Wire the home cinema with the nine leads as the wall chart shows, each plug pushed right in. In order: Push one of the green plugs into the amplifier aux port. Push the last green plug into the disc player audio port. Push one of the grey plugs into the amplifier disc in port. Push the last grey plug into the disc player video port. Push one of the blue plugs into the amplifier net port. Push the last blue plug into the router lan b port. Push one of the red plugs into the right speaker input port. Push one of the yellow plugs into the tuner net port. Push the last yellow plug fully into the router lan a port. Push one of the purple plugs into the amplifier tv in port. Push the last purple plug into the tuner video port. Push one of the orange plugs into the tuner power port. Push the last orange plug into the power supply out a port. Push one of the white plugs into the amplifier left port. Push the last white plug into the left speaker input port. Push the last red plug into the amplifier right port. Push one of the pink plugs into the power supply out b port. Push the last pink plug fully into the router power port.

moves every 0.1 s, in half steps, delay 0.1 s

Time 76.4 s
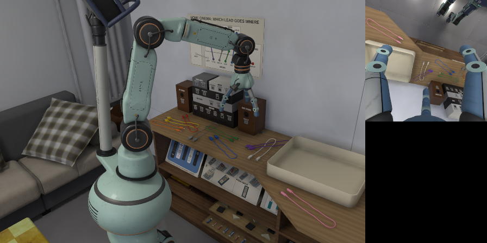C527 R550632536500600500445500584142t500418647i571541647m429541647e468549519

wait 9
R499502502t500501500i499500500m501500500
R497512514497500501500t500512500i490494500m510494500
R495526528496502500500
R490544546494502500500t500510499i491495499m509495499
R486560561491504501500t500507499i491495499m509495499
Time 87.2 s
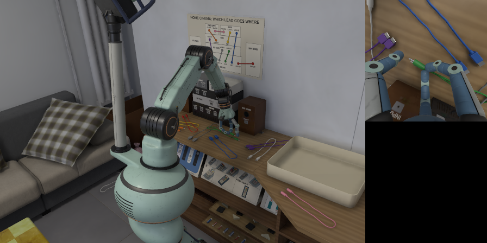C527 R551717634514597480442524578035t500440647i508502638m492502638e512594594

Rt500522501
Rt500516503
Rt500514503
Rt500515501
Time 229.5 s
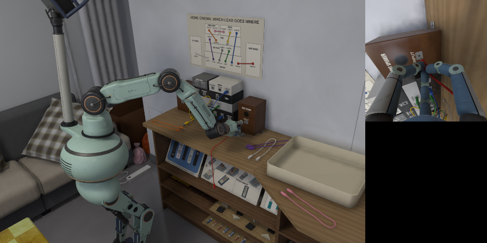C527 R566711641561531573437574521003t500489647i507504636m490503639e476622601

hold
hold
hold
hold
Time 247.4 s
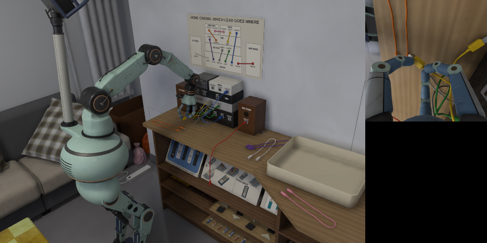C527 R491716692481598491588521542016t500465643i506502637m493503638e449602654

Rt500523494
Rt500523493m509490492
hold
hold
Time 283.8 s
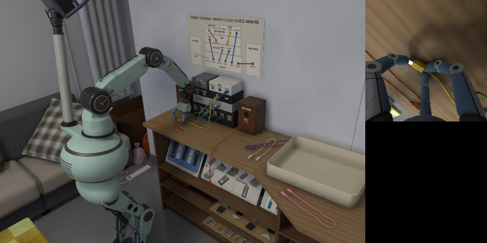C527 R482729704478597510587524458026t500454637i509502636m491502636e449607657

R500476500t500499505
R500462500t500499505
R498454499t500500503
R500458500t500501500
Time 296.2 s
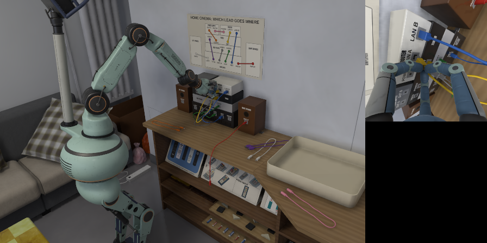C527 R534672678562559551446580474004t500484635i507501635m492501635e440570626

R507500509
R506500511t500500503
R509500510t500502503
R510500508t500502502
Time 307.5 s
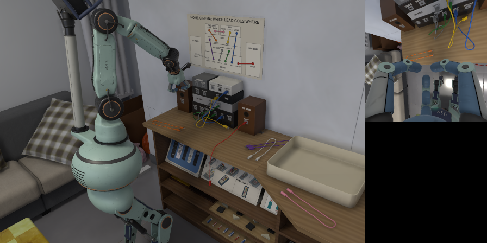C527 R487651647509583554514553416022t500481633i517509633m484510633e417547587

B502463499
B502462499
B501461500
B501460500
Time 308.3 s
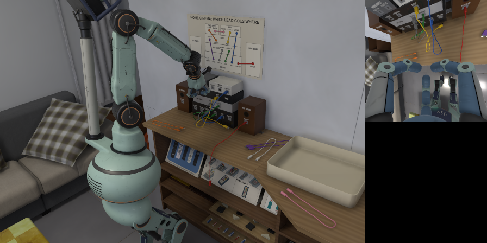C527 R511651626509583554514553416022t500481633i517509633m484510633e439547567

B502462500
B501462500
B501464500
B501466500
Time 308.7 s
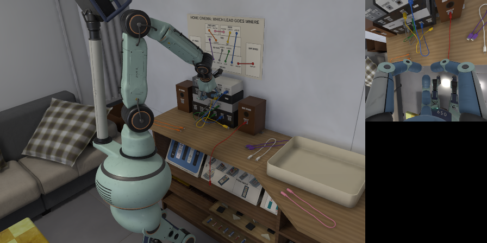C527 R524651614509583554514553416022t500481633i517509633m484510633e451547556

B502467499
B502469499
B501471500
B501474500
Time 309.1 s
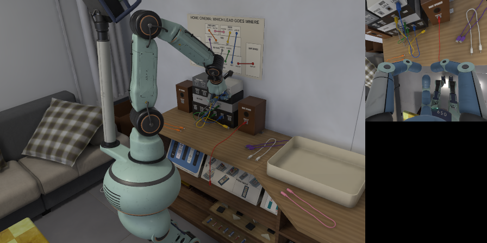C527 R535651605509583554514553416022t500481633i517509633m484510633e462547547

B501475500
B501478500
B501481500
B501484500
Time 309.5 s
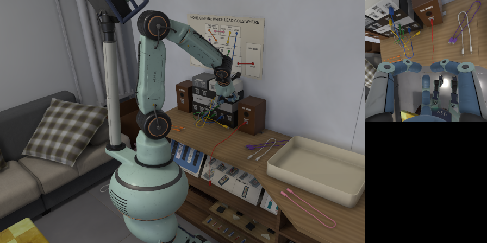C527 R542651598509583554514553416022t500481633i517509633m484510633e470547540

B500486500
B500489500
B500492500
hold
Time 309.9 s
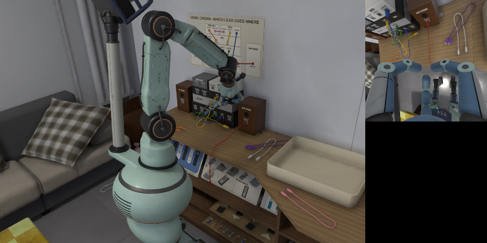C527 R546651594509583554514553416022t500481633i517509633m484510633e475547535

B500499500
hold
hold
hold
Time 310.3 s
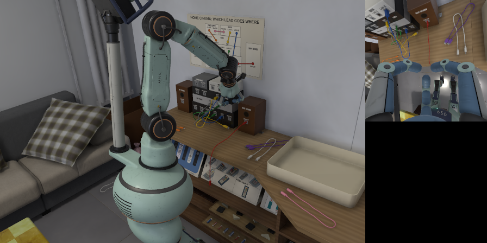C527 R546651594509583554514553416022t500481633i517509633m484510633e475547535

R484506513502508501500
R465514529503518503500
R445522545504526506500
R432528555506530507500
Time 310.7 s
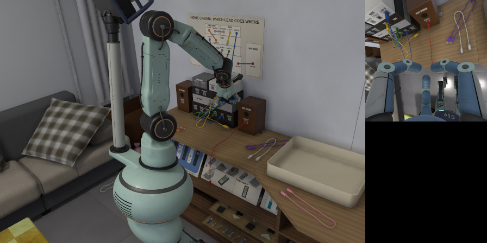C527 R542653598513583555505554416022t500481633i517509633m484510633e474546534

R422532565507532509500
R418534570505530509500
R425530562501514498500
R432524555496498490500
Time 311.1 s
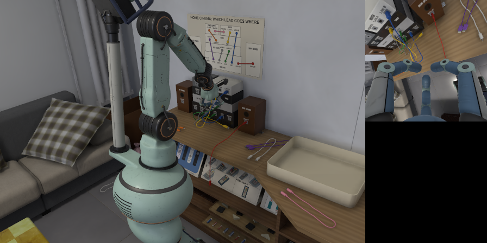C527 R526660612521582554485557419022t500481633i517509633m484510633e473546532

R438522551493490486500
R434532562493488480500
R429542575493490475500
R435552586497510481500
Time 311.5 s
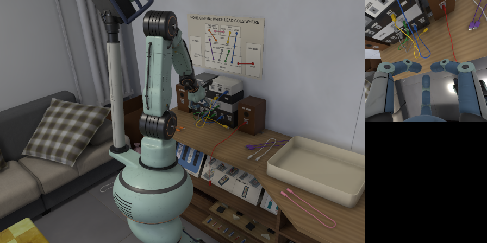C527 R510668627530581550499553415022t500481633i517509633m484510633e478548544

R447560587504536491500
R460566583507548492500
R471568577509548489500
R484566567512546487500
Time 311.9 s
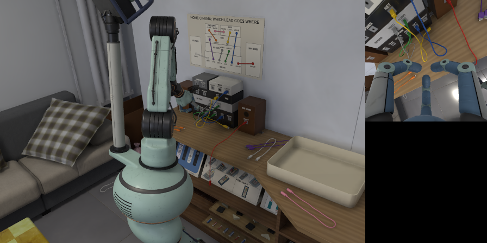C527 R502680643548577541481555419022t500481633i517509633m484510633e476556567

R494564558512542487500
R505560547512538487500
R515556538511532489500
R524548527507524492500
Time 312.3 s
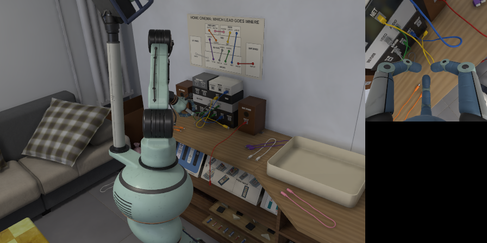C527 R502695655567568528462565434022t500481633i517509633m484510633e469576595

R531540515502516494500
R527530507501510498500
R520520504500506500500
R510510502
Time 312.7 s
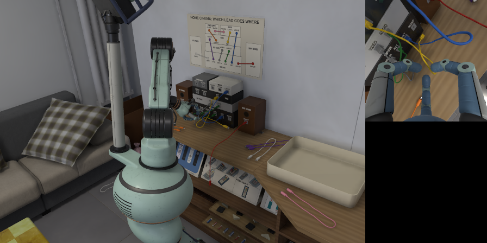C527 R508701657571567522457566439022t500481633i517509633m484510633e470583600

hold
hold
R506504502
R511508505
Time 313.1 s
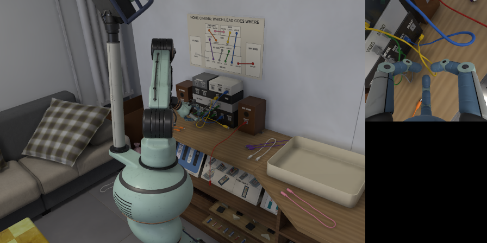C527 R508702657571567522457566439022t500481633i517509633m484510633e471585601

R515512506
R515514506
R513512505
R510510506503502499500
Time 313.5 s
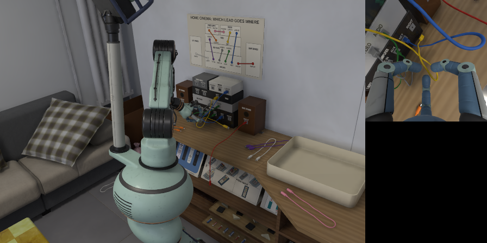C527 R512705659571567522457566438022t500481633i517509633m484510633e473587603

R509508504
R507506503500500500500
R504504502
hold
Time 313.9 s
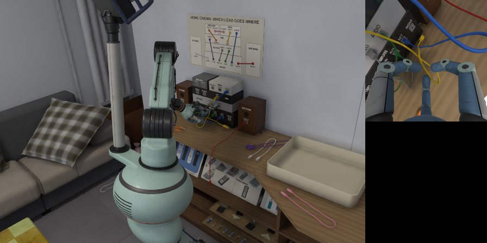C527 R513707659571566522457567439022t500481633i517509633m484510633e474589604

hold
Ri493496502m507496502
hold
Ri492496501m507496501
Ri491495497m509495497
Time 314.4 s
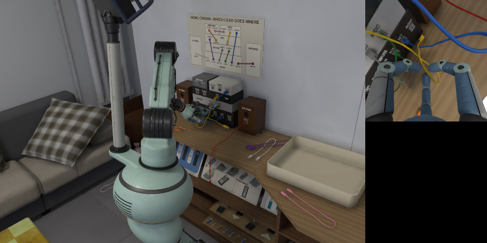C527 R513707659571566522457567439012t500481633i511506635m490506635e474589604

Ri490495496m510494496
Ri490495495m510494495
Ri489495495m511495495
Ri488496494m512496494
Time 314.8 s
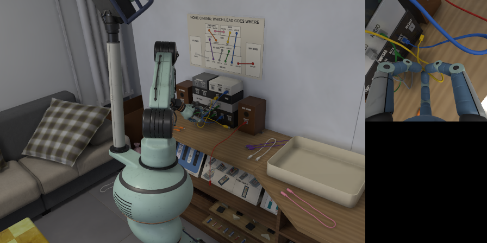C527 R513707659571566522457567439006t500481633i507501634m493502634e474589604

Ri488496493m512496493
Ri487497492m512496492
Rm513496492
Ri486498491
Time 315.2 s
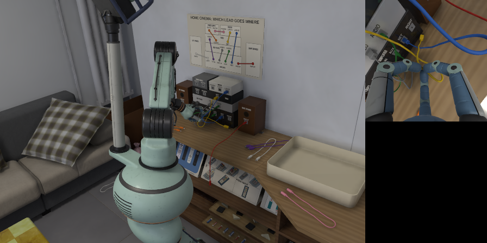C527 R513707659571566522457567439005t500481633i506498635m494499634e474589604

Ri486498491m513497492
hold
Ri486498491m513497491
hold
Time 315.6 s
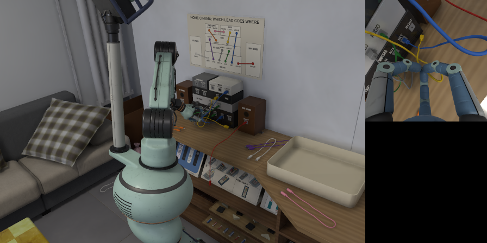C527 R513707659571566522457567439004t500481633i506498634m495498634e474589604

R496496498500498500500
R490492494499496502500i486498491
R480484490499492502500
R472476484498490504500
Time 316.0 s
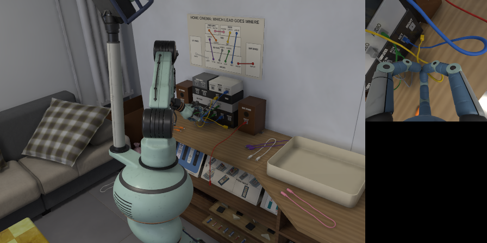C527 R511705658570567524458566438005t500481633i506497634m495498634e473586602

R463470480498486506500
R454462479498480506500
R452458485501476509500
R452456491503470514500
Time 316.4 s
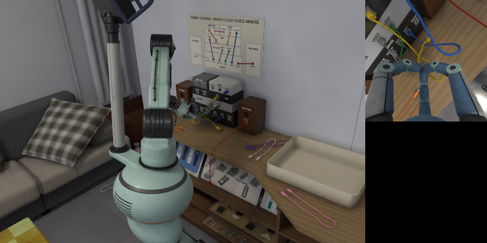C527 R503698655564570532464564432005t500481633i506497634m495497634e471579597

R456456502503464519500
R460456514504460521500
R466458525504456523500
R470460535502452522500
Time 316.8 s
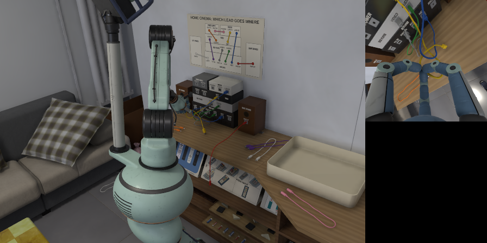C527 R493689657544576549475562426005t500481633i506497634m495497634e472567585

R475462540500454522500
R477464545499458523500
R478464549497464529500
R479468552495474535500
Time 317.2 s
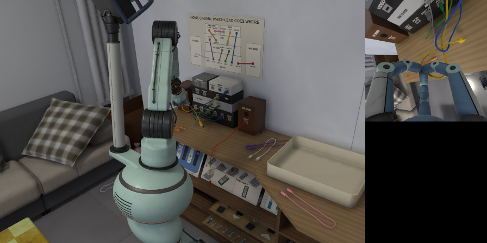C527 R486681666513581558490559420005t500481633i505497634m495497634e477562577

R479468556493474532500
R481474557492464520500
R484482554490454509500
R488488551490450498500
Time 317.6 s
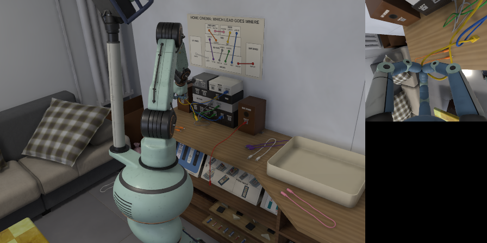C527 R481676677484584552499553415005t500481633i505497634m495497634e482564579

R489492547489450491500
R491496544488454487500
R490498541487458484500
R489498537487462484500
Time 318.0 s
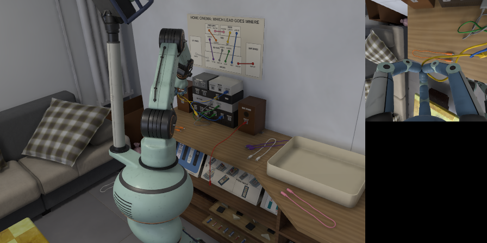C527 R478674686475590536534543416005t500481633i505497634m495497634e483572588

R489498532490468483500
R491498529492474484500
R493498523493480486500
R492498519495484487500
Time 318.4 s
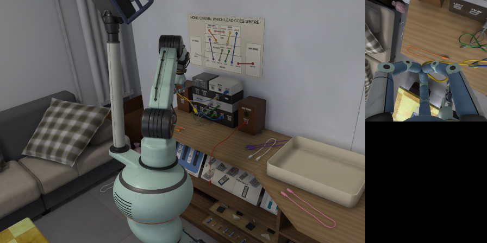C527 R476674693480596522558529424005t500481633i505497634m495497634e480582598

R495498513497488492500
R497500507
hold
hold
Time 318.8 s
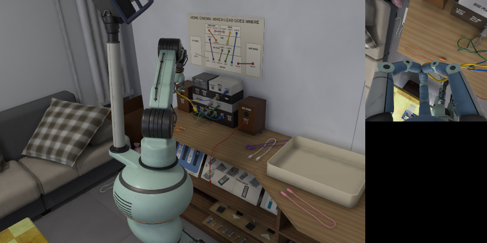C527 R476674695482597519563526427005t500481633i505497634m495497634e479585601

hold
hold
R506498491499504497500
R514494482498508499500
R521488474496514498500
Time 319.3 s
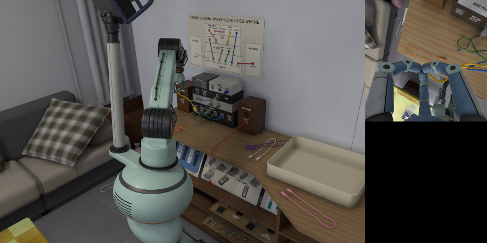C527 R477674693484597519562525426005t500481633i505497634m495497634e480583599

R529486466494518498500
R534486458494522498500
R540486454494524500500
R542486455494524498500
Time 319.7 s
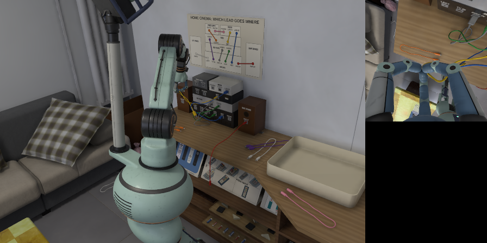C527 R483671685487597518551522417005t500481633i505497634m495497634e482576593

R544486455493524497500
R544486455493524497500
R547488454494524498500
R545490458496524498500
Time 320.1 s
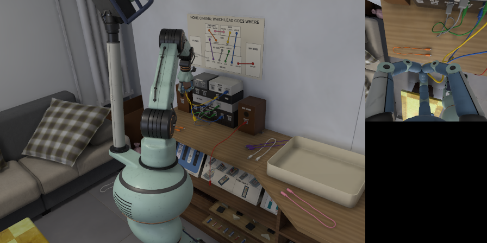C527 R492668677491598516537518409005t500481633i505497634m495497634e484572588

R546490461497522497500
R542492465497520497500
R536494469496518498500
R531494476496516498500
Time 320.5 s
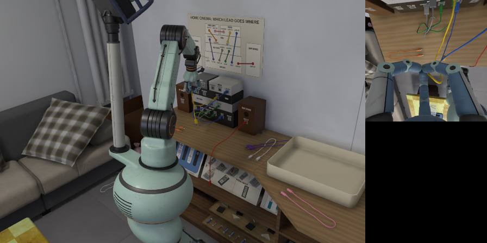C527 R503666667496599516520516403005t500481633i505497634m495497634e487567581

R526494478497512497500
R522496483499510497500
R516498487498508499500
hold
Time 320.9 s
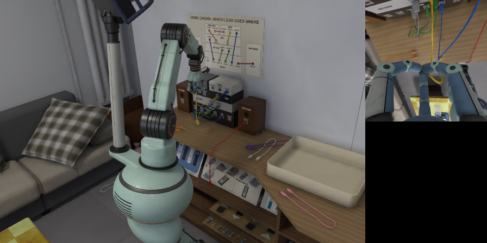C527 R508665663498599515511515402005t500481633i505497634m495497634e488565578

hold
R500500500
hold
hold
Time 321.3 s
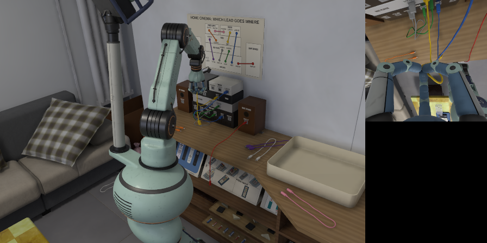C527 R509665662498599514510514401005t500481633i505497634m495497634e488565578

hold
hold
hold
R508504497
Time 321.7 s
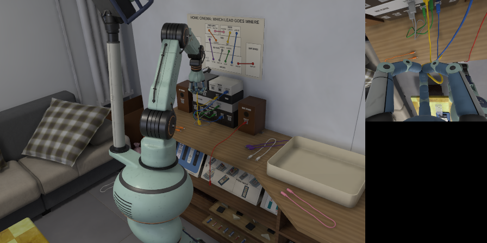C527 R509665662499599514510514401005t500481633i505497634m495497634e488565578

R516508493
R522512489
R526514489
R529512497
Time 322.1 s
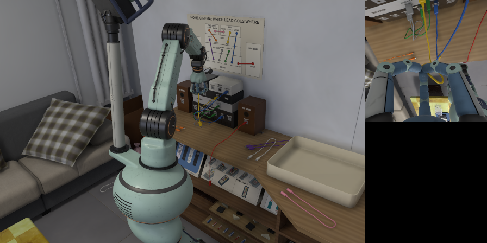C527 R512667660498599514510514401005t500481633i505497634m495497634e490566578

R532508507
R528502516
R526498521
R526496526
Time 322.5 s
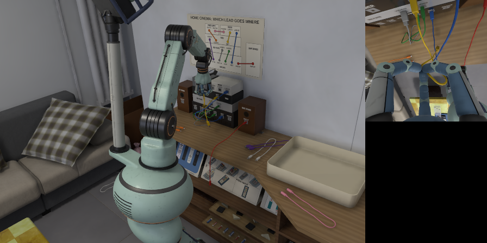C527 R518668662498599514510514401005t500481633i505497634m495497634e492568580

R526496526
R525494528
R524492527
R517484522
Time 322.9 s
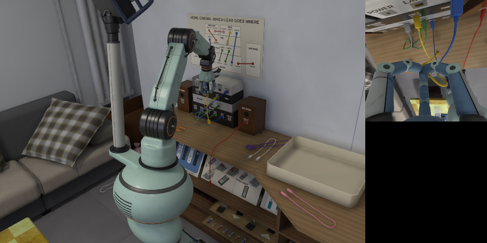C527 R524667667498599513510514401005t500481633i505497634m495497634e494572584

R508474516
R502470512
R500472506
R500478504
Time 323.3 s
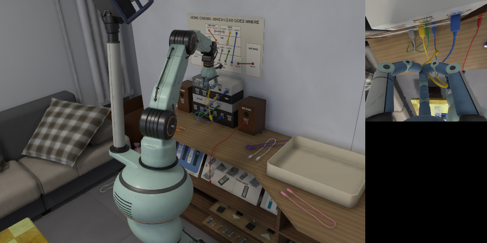C527 R526663671498599514510514401005t500481633i505497634m495497634e495574586

R500484504
R499492502
hold
hold
